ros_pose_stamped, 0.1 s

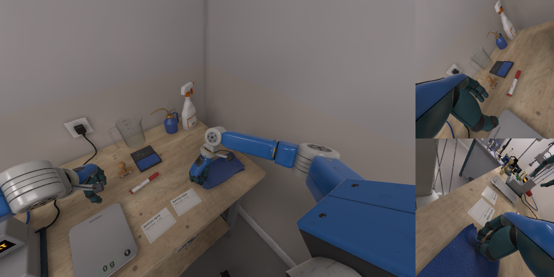R 525 -133 66, 3 -11 -99, -25 96 -11, 0, tips 18 38 123, 28 53 124, 5 54 123. L 487 201 224, 0 0 -100, -100 0 0, 45, tips 15 -17 124, 21 -77 125, 4 -76 126. Base. Head -19 42. Camera 131 -25 676, 70 -24 -67, -33 -95 0
right_pose: {position: {x: 0.5248, y: -0.1334, z: 0.0660}, orientation: {x: -0.128, y: 0.990, z: -0.057, w: 0.009}}
right_gripper: {position: 0.0000}
right_thumb: {thumb_x: 0.0181, thumb_y: 0.0384, thumb_z: 0.1232}
right_index: {index_x: 0.0280, index_y: 0.0530, index_z: 0.1239}
right_middle: {middle_x: 0.0045, middle_y: 0.0536, middle_z: 0.1231}
left_pose: {position: {x: 0.4874, y: 0.2013, z: 0.2240}, orientation: {x: 0.708, y: -0.706, z: 0.000, w: 0.001}}
left_gripper: {position: 0.0452}
left_thumb: {thumb_x: 0.0148, thumb_y: -0.0166, thumb_z: 0.1242}
left_index: {index_x: 0.0211, index_y: -0.0771, index_z: 0.1251}
left_middle: {middle_x: 0.0044, middle_y: -0.0764, middle_z: 0.1256}
base: {forward: 0.0000, left: 0.0000, turn_left: 0.000}
head: {pan: -0.332, tilt: 0.731}

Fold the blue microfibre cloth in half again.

right_pose: {position: {x: 0.5266, y: -0.1446, z: 0.0784}, orientation: {x: -0.128, y: 0.990, z: -0.058, w: 0.007}}
right_gripper: {position: 0.0002}
right_thumb: {thumb_x: 0.0192, thumb_y: 0.0690, thumb_z: 0.1087}
right_index: {index_x: 0.0192, index_y: 0.0370, index_z: 0.1160}
right_middle: {middle_x: 0.0047, middle_y: 0.0472, middle_z: 0.1201}
left_pose: {position: {x: 0.4883, y: 0.2008, z: 0.2238}, orientation: {x: 0.708, y: -0.706, z: -0.001, w: 0.000}}
left_gripper: {position: 0.0453}
left_thumb: {thumb_x: 0.0149, thumb_y: -0.0164, thumb_z: 0.1243}
left_middle: {middle_x: 0.0044, middle_y: -0.0765, middle_z: 0.1256}
base: {forward: 0.0001, left: 0.0000, turn_left: 0.000}
